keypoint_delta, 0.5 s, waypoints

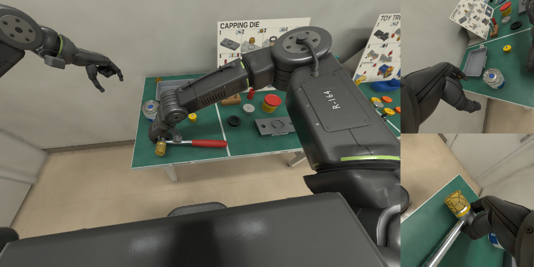R -138 454 266, 15 98 16, -98 17 -10, 9, tips 13 29 102, 20 51 103, 6 51 103, -8 37 47, -18 35 43. L -291 281 381, 0 100 0, -61 0 -79, 38, tips 13 -4 105, 13 -74 106, 5 -36 63, -8 -34 56, -17 -33 50. Base. Camera 484, 0 84 55, 100 0 0

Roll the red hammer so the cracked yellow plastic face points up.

R500511489491499513509497515t504534481i497484494m497483490r500499499l501499500 L501500500502500504497500497t500499500i500500500m500500500r500500500l500500499 B500501500
